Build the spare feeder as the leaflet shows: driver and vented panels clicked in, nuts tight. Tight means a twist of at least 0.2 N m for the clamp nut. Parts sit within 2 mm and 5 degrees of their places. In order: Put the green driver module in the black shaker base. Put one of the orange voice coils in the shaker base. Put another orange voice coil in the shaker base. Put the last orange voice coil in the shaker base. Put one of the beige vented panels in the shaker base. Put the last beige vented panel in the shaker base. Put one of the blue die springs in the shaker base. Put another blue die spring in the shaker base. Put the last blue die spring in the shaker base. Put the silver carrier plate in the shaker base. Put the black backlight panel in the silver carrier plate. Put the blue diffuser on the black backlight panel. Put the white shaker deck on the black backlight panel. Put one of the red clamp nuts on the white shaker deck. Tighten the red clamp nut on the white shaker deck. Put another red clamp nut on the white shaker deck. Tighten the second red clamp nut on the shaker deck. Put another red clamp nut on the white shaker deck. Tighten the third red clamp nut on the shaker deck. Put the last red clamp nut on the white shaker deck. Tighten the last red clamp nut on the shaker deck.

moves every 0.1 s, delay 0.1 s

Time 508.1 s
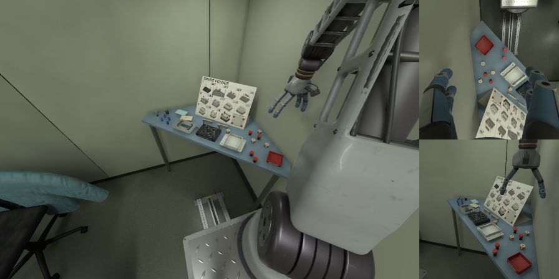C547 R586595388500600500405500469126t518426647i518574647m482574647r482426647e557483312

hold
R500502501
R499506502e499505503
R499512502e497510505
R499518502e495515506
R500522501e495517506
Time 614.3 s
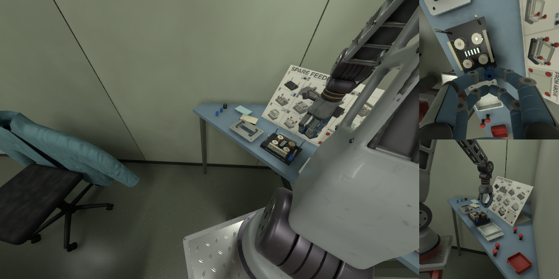C547 R600598354500600497588501548012t519487646i518515646m482505645r482494645e560474295

R509512494
Rt500506498i500492497m500493497r500507497
Rt500503499i500495499m500496499r500504499
hold
R499501500
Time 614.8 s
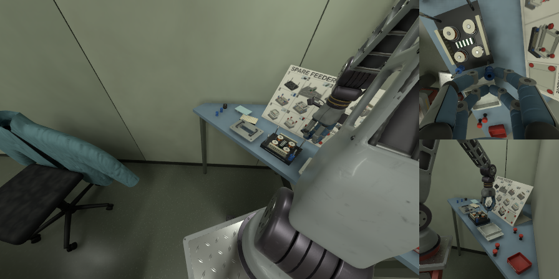C547 R603602352501600497588500548013t519486646i518515647m482506646r482493646e563475296

R499503499502500501500i500494498
R498504499503500502500
R499505499
R499507500
R500512500
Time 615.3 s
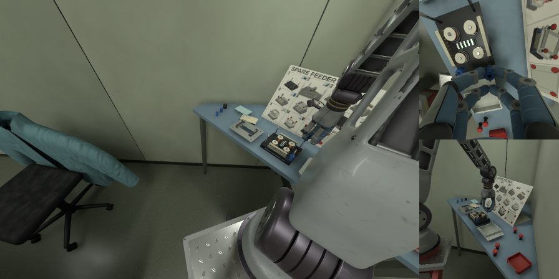C547 R603604352500600499588501548013t519486646i518515647m482506646r482493646e564475296

R500516500
R499518499
R499518499
R499517499
R500516500
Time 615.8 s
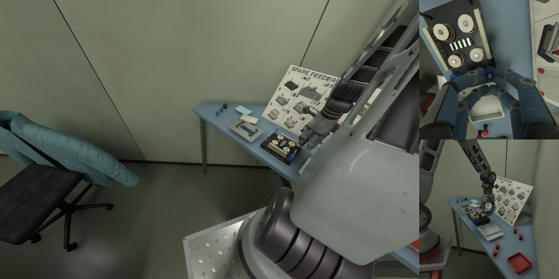C547 R602612351499600499588501548013t519486646i518515647m482506646r482493646e567478301

R500516500
R500516499
R500511499
R500506500
Rt499504498m500495497
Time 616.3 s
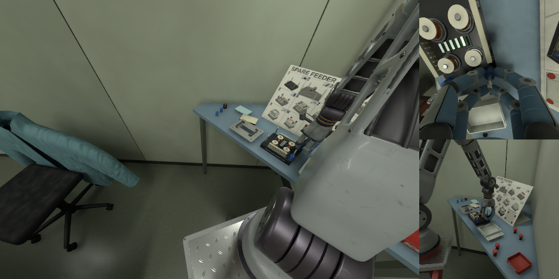C547 R602619351499600500588501548013t519486646i518515647m482506646r482493646e570481305

R500501500t499505498i500493497m500494497r500506497
Ri500493497
Rt500505498
Rt500504499i500494498m500495498r500504498
Rt500501500i500498500m500498500r500501500
Rt500499500i500501500m500501500r500499500
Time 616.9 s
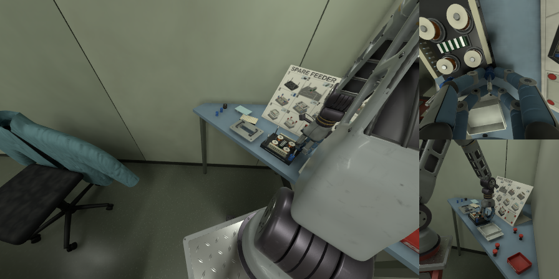C547 R602620351500600500588501548013t518486646i518515646m482506646r482493646e571481306

hold
Rt500499500i500501500m500501500r500499500
Rt500499500i500501500m500501500r500499500
Rt500497500i500503500m500503500r500497500
Rt500493500i500507500m500509500r500491500
R499500500t500493500i500507500m500513500r500488500
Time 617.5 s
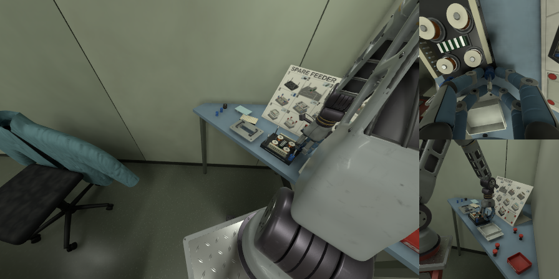C547 R602620351500600500588501548020t518483647i518519647m482509646r482490646e571481306

Rt500496500i500504500m500511500r500490500
R500500500i500501500m500507500
Ri500498500r500497500
hold
hold
R500497500
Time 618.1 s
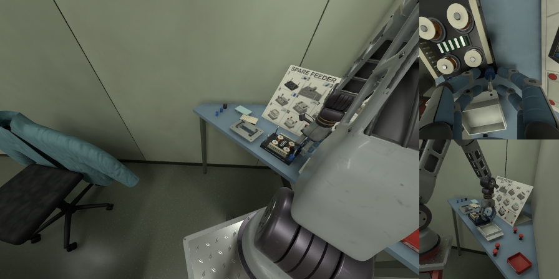C547 R602620351500600500588501548029t518478647i518522647m482521646r482479646e571481306

R500485499
R499472500500499500500
R495463504500496500500
R488462510500493500500
R479466517500492500500
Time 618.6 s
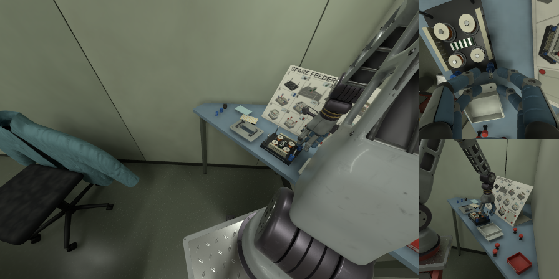C547 R601610352500600500586500550028t518478647i518522647m482521646r482478646e566477300

R470474524500491500500
R463484530500489501500
R460491534500487501500
R458497535500487500500
R456500535500487500500
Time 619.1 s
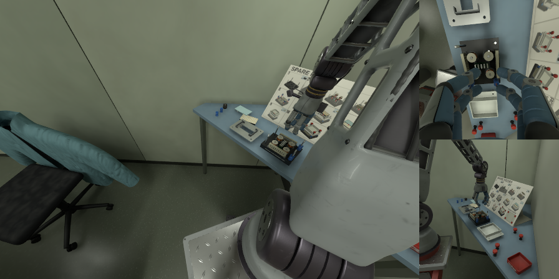C547 R585598364500600500576501565028t518478647i518522647m482521646r482478646e556474298

R456505535500487501500
R456508535501486501500
R455510536501486500500
R455511536501486500500
R455512535500486501500
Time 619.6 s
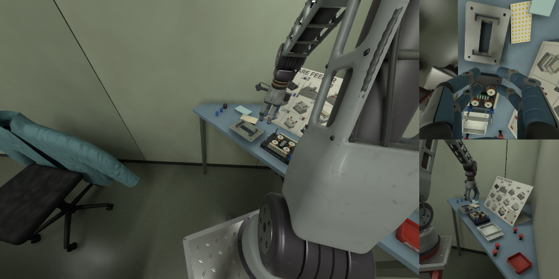C547 R561600382500600500557500582028t518478647i518522647m482521646r482478646e548478310

R455512533500485501500
R455511532501486500500
R456511532501486500500
R457512533501486501500
R458515534500487501500
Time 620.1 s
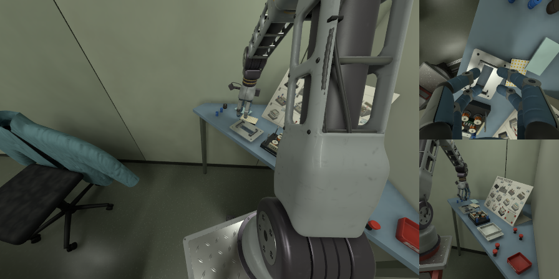C547 R537606400501600500534500594028t518478647i518522647m482521646r482478646e538487324

R457513536500487500500
R456512538501488500500
R456511537501488501500
R459513534501489501500
R467515527500491500500
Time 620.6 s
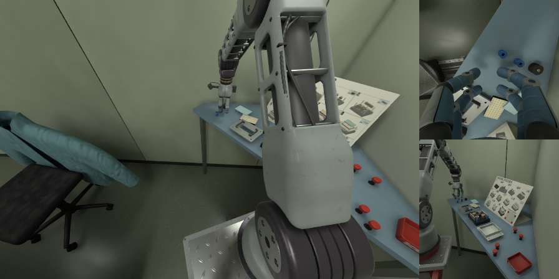C547 R514613418500600500511500599028t518478647i518522647m482521646r482478646e527501339

R476515519500494500500
R487511510
hold
hold
hold
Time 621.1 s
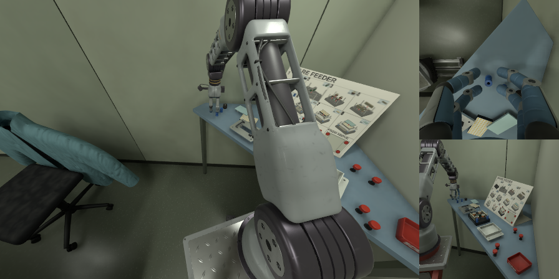C547 R503619426500600500502500600028t518478647i518522647m482521646r482478646e521511346

R499509499
R498517499
R498519499
R500513500
R500507500
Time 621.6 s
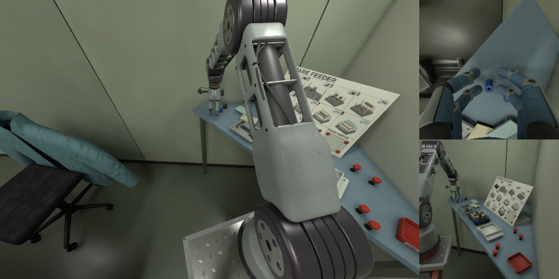C547 R502624426500600500502500600028t518478647i518522647m482521646r482478646e520513347

hold
hold
hold
Rt500503500i500496500m500497500r500502500
Rt500505500i500495500m500496500r500504500
Rt500505500i500495500m500496500
